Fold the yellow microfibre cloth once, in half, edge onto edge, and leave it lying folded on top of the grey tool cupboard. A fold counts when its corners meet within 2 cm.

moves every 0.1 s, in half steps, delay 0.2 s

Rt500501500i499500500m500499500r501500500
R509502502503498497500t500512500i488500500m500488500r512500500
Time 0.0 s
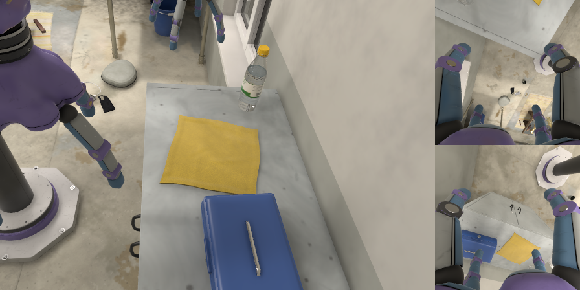C548 R456596317500600500527500596195t500390679i609500679m500609679r391500679 L499620466500600500473500404195t500610679i610500679m500390679r390500679

R523504503508494492500
R540506505515490484500t500510499i489500499m500489499r511500499
R553506508519488477500t500506499i490500499m500490499r510500499
R562504510521488475500t500505500i489500500m500489500r511500500
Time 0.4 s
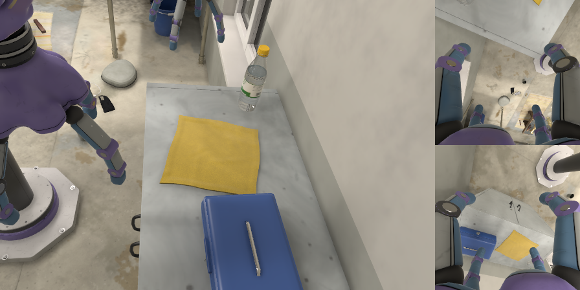C548 R463597319508599509521490597172t500404679i596500679m500596679r405500679 L499620466500600500473500404195t500610679i610500679m500390679r390500679

R562502512523488474500t500506500i488500500m500488500r512500500
R558498513524488472500t500507500i487500500m500487500r513500500
R555496514526488471500t500508500i488500500m500488500r512500500
R553494517526488471500t500508500i488500500m500488500r512500500
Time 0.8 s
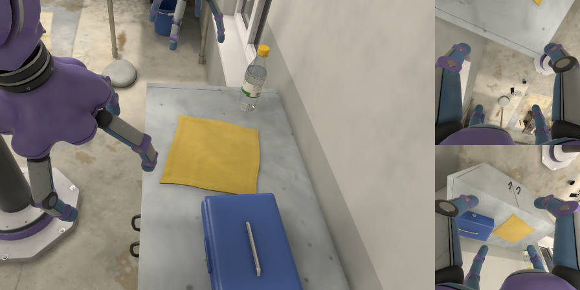C548 R475597321523594524510473596152t500411679i583500679m500583679r417500679 L499620466500600500473500404195t500610679i610500679m500390679r390500679

R550492519524490472500t500509500i488500500m500488500r512500500
R544490521524490472500t500509500i488500500m500488500r512500500
R540488522526490471500t500510500i488500500m500488500r512500500
R538488524526492471500t500510500i488500500m500488500r512500500
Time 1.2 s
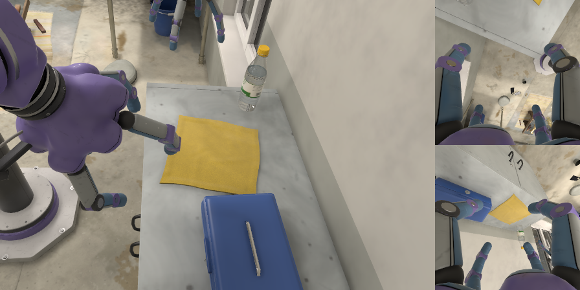C548 R487595327539580545493454588124t500423679i566500679m500566679r434500679 L499620466500600500473500404195t500610679i610500679m500390679r390500679

R536488524526494469500t500512500i488500500m500488500r512500500
R534488523524496470500t500512500i488500500m500488500r512500500
R532488521524496470500t500512500i495500500m500495500r505500500
R530490522523498468500t500512500i495500500m500495500r505500500
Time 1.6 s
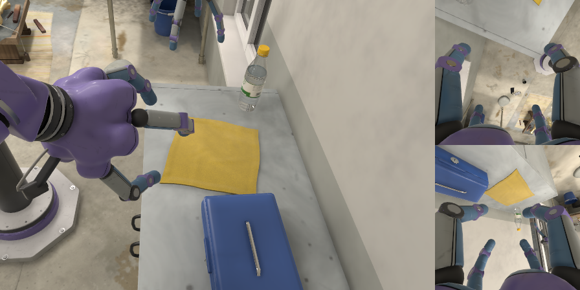C548 R494592332550564558479443580098t500436679i554500679m500554679r446500679 L499620466500600500473500404195t500610679i610500679m500390679r390500679

R530492522523500466500t500512500i496500500m500496500r504500500
R529496520521504466500t500502500i495500499m500495499r505500499
R527502520517508467500t500509497i482500495m500482495r518500495
R525506521515510466500t500504499i494500499m500494499r506500499
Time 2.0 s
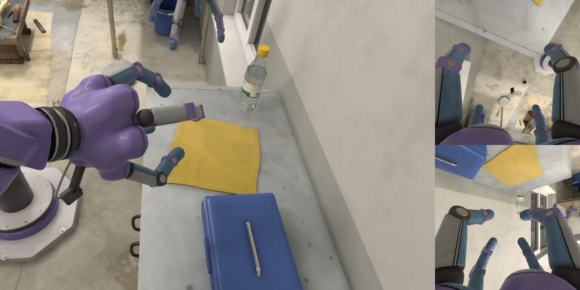C548 R500589336563541567465438570079t500449679i548500679m500548679r452500679 L499620466500600500473500404195t500610679i610500679m500390679r390500679

R523510521511512469500t500513497i487500496m500487496r513500496
R520514524508516472500t500499502i509500503m500509503r491500503
R514520526504520472500
R511524528502524473500i511500503
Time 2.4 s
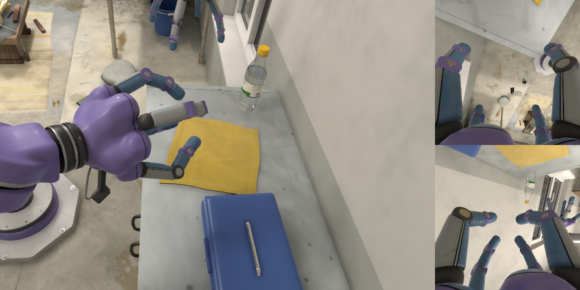C548 R506590341575519563457442569060t500458677i537500676m500537676r463500676 L499620466500600500473500404195t500610679i610500679m500390679r390500679

R510522533498526474500
R506518536495528477500m500502500r498500500
R502510536491532479500
R498504535488532482500
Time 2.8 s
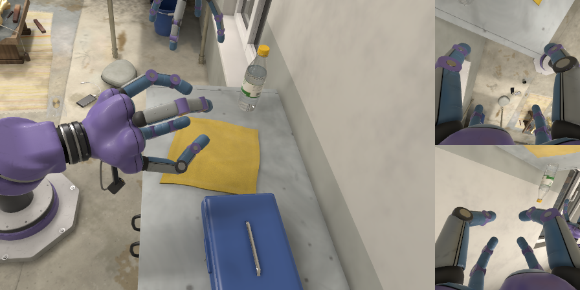C548 R508595347588505548460451578075t500452679i548500679m500547679r453500679 L499620466500600500473500404195t500610679i610500679m500390679r390500679

R497498533485532489500
R498494529483532496500
R501494524480530503500
R507500521478524511500
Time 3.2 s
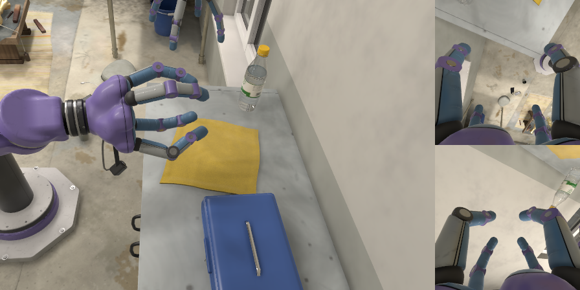C548 R508594353597501525477463590076t500452679i548500679m500548679r452500679 L499620466500600500473500404195t500610679i610500679m500390679r390500679

R515510521478516521500
R519518522478508528500
R524524523479500532500
R526530523481496533500
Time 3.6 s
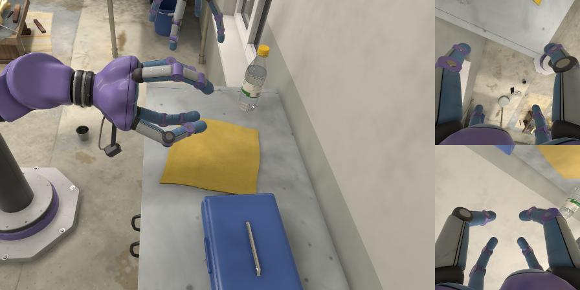C548 R511597357598517512492477597076t500452679i548500679m500548679r452500679 L499620466500600500473500404195t500610679i610500679m500390679r390500679

R526532523482492531500
R526532523482490531500
R525532521483488533500
R525530521483486533500
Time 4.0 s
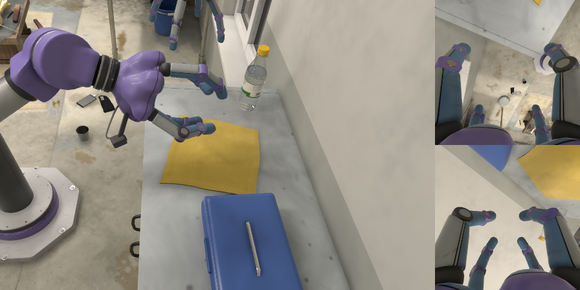C548 R517605363589544514489490599076t500452679i548500679m500548679r452500679 L499620466500600500473500404195t500610679i610500679m500390679r390500679

R525530519482484531500
R524532517484484530500
R524532517484486530500
R522532515484486530500
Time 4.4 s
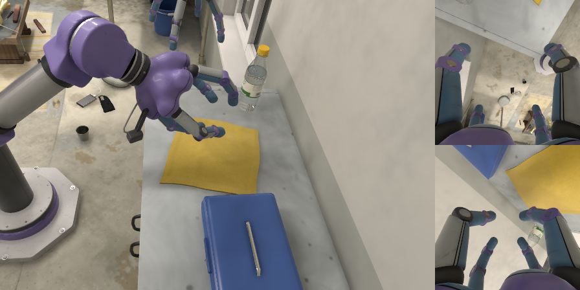C548 R521612366576562517480498598076t500452679i548500679m500548679r452500679 L499620466500600500473500404195t500610679i610500679m500390679r390500679

R522532515484486530500
R522532514484484530500
R518530514482484531500
R515530513482486531500
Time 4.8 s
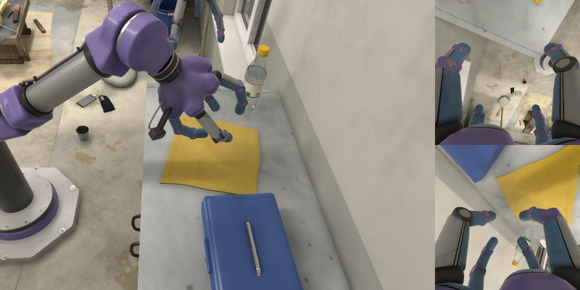C548 R526621370556581517466504594076t500452679i548500679m500548679r452500679 L499620466500600500473500404195t500610679i610500679m500390679r390500679

R513532513484486530500
R509532514484484530500
R506530515484484530500
R502528516484484530500
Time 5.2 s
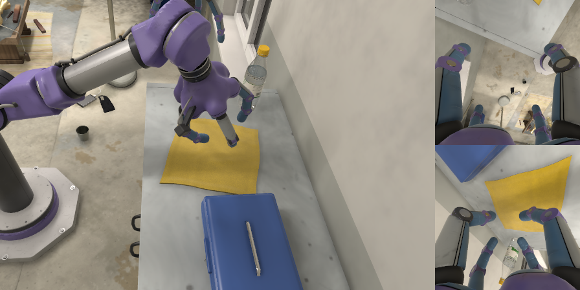C548 R528627373536592513455505589076t500452679i548500679m500548679r452500679 L499620466500600500473500404195t500610679i610500679m500390679r390500679

R495526515484484530500
R491524516486484528500
R488520517487486525500
R487514513490488521500
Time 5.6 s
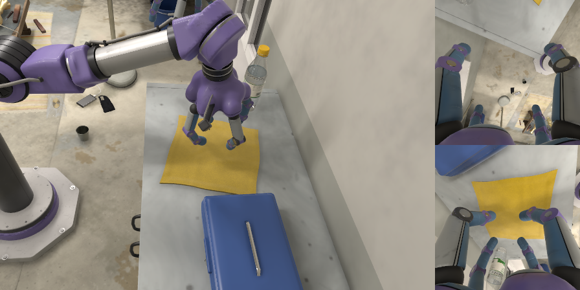C548 R526634376513599506443503582076t500452679i548500679m500548679r452500679 L499620466500600500473500404195t500610679i610500679m500390679r390500679

R488508511493490516500
R491504506494494510500
R497502503497496505500
hold
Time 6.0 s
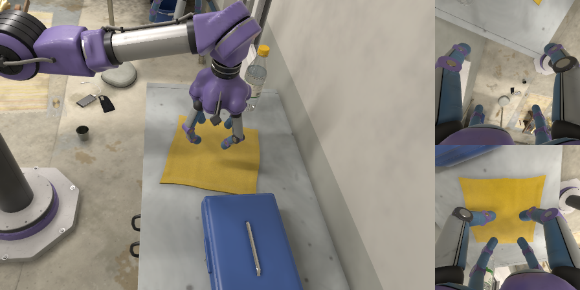C548 R523636378501600500437500578076t500452679i548500679m500548679r452500679 L499620466500600500473500404195t500610679i610500679m500390679r390500679

hold
hold
R500504500
R501518504
R499534506500500498500
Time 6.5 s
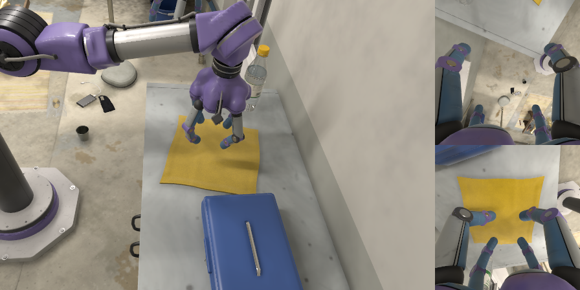C548 R523636378500600500436500577076t500452679i548500679m500548679r452500679 L499620466500600500473500404195t500610679i610500679m500390679r390500679

R500548508
R499554506
R499552506
R499550506
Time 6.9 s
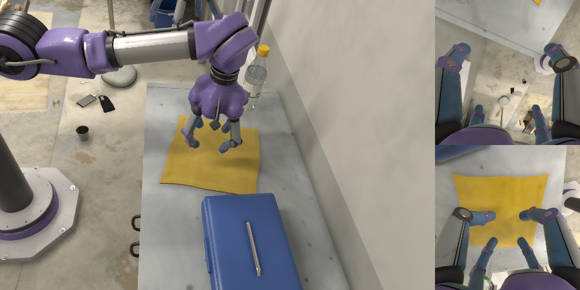C548 R523644379500600500436500577076t500452679i548500679m500548679r452500679 L499620466500600500473500404195t500610679i610500679m500390679r390500679

R500542502
R500532502
R500520500
R500512500
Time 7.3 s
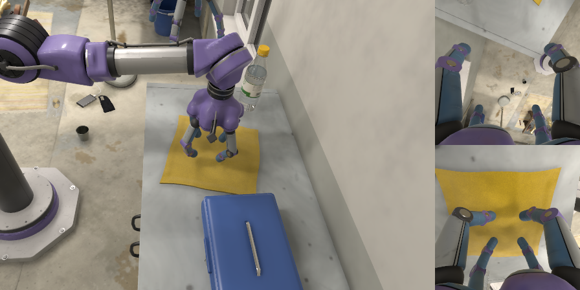C548 R523654380500600500436500577076t500452679i548500679m500548679r452500679 L499620466500600500473500404195t500610679i610500679m500390679r390500679

R502506500
hold
R500500500
hold
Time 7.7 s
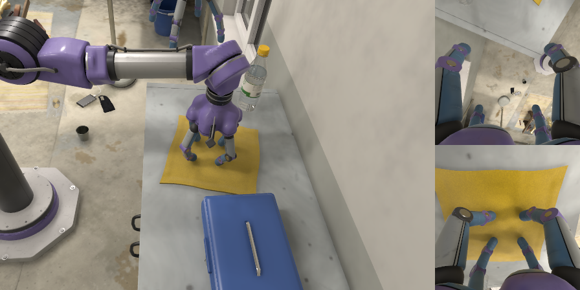C548 R523656380501600500436500577076t500452679i548500679m500548679r452500679 L499620466500600500473500404195t500610679i610500679m500390679r390500679

hold
hold
R500502500
R500504500
R500504500
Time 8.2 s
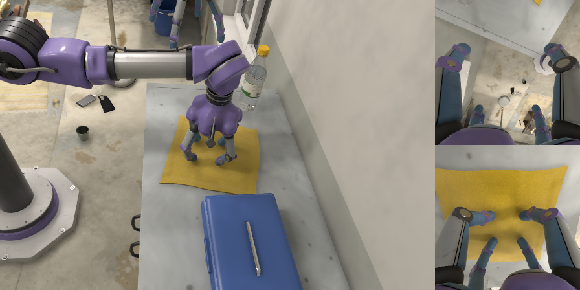C548 R523657380501600500436501577076t500452679i548500679m500548679r452500679 L499620466500600500473500404195t500610679i610500679m500390679r390500679

hold
R500504500
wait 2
R498504500
R491502498500498500500
R483504496500496500500
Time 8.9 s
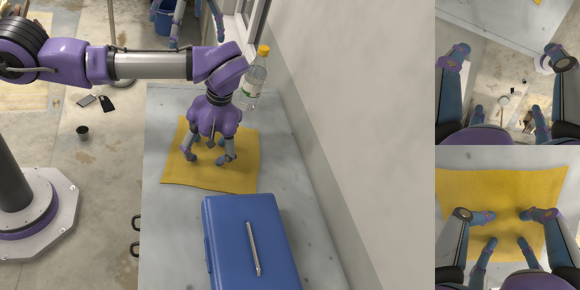C548 R523657380501600500436500577076t500452679i548500679m500548679r452500679 L499620466500600500473500404195t500610679i610500679m500390679r390500679

R470504495500492500500
R459504493500490502500
R451504491500488502500
R444504490500486502500
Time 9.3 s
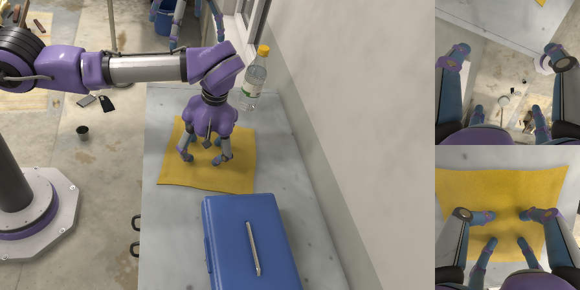C548 R517657380501600500433501574076t500452679i547500679m500548679r452500679 L499620466500600500473500404195t500610679i610500679m500390679r390500679

R441504491500484502500
R444506490500484502500
R451506491498486502500m501500501
R459504493498490502500
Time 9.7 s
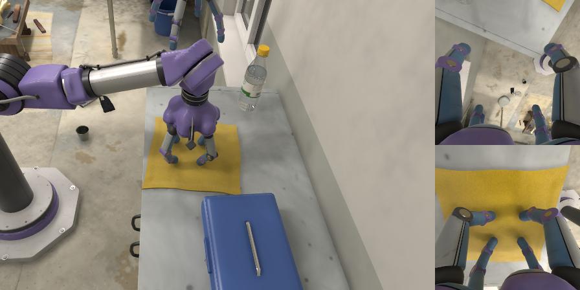C548 R505657378502600500425501566075t500452679i547500678m500547679r452500679 L499620466500600500473500404195t500610679i610500679m500390679r390500679

R470506495500494502500i502501501m501501501
R481506496500496502500
hold
Rm501503501
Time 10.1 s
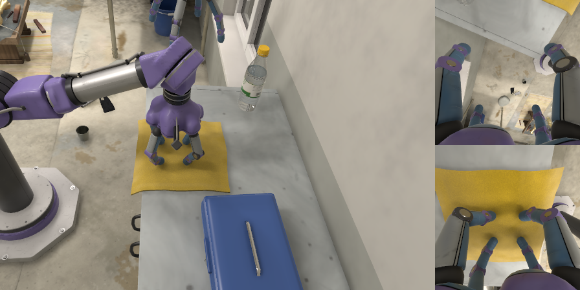C548 R499657376502600500422501562074t500452679i547500679m500546679r452500679 L499620466500600500473500404195t500610679i610500679m500390679r390500679

hold
Rr501501501
Rm501504501
R496502499i502500501
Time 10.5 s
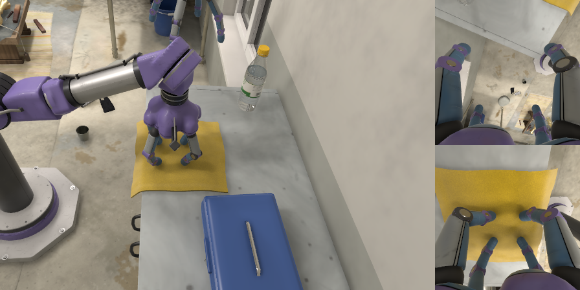C548 R499657376501600500421501562075t500452679i547500679m500547679r452500679 L499620466500600500473500404195t500610679i610500679m500390679r390500679

R491490498501498494500r500501500
R487478499501498485500
R477470497501500477500i501500500m500501500
R466468495500500471500i499500499m499499499r500499499
R453474492501500467500m499498499
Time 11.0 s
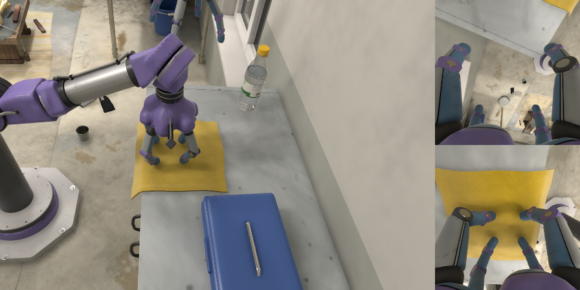C548 R497654376508600500421507561078t500452679i549500680m501550680r453501679 L499620466500600500473500404195t500610679i610500679m500390679r390500679

R443482493502500465500
R441492491500498465500r499500500
R443500493500498465500
R447508494502500465500
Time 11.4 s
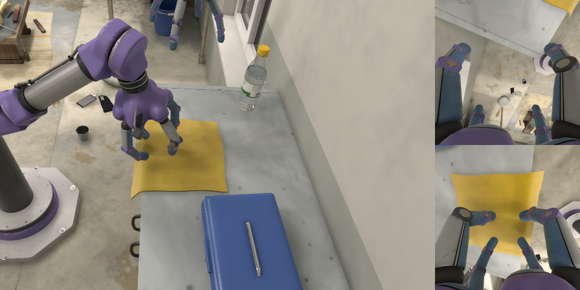C548 R487648374534594500425527561076t500452679i548500679m500548679r453500679 L499620466500600500473500404195t500610679i610500679m500390679r390500679

R452514495502500465500
R458522495500500465500
R464526496500500465500
R472526496501498469500
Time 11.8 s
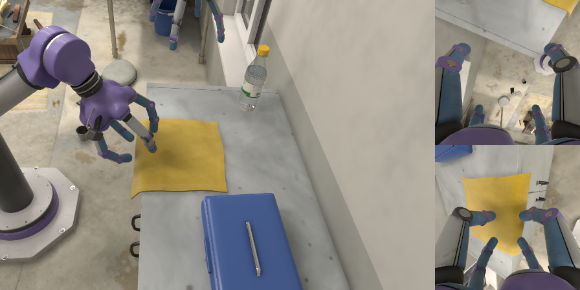C548 R477650373557582500435545561076t500452679i548500679m500548679r452500679 L499620466500600500473500404195t500610679i610500679m500390679r390500679

R479522499500498473500
R485518499499500480500
R489514498501500487500
R496508499501500494500
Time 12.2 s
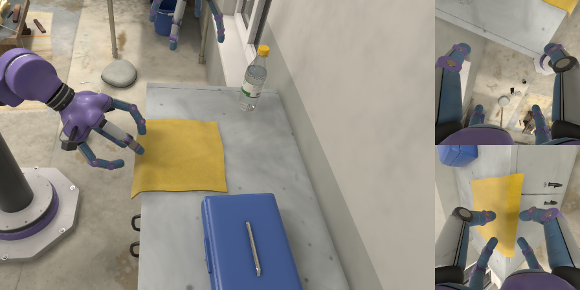C548 R472654373573568500446558561076t500452679i548500679m500548679r452500679 L499620466500600500473500404195t500610679i610500679m500390679r390500679

hold
hold
hold
R500512500502500498500
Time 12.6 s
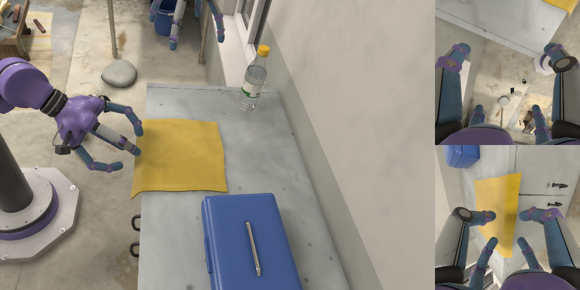C548 R471656373576565500448561561076t500452679i548500679m500548679r452500679 L499620466500600500473500404195t500610679i610500679m500390679r390500679

R500526500501500494500
R506532501500500492500
R515532503502500491500
R523524503503500493500
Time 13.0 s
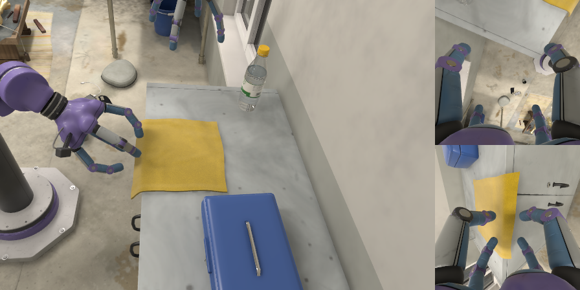C548 R471659373578563500450562561076t500452679i548500679m500548679r452500679 L499620466500600500473500404195t500610679i610500679m500390679r390500679

R530516503501500496500
R530506503
R521500503502498498500t500501500
R511496502502498500500t500506498i492500498m500492498r508500498
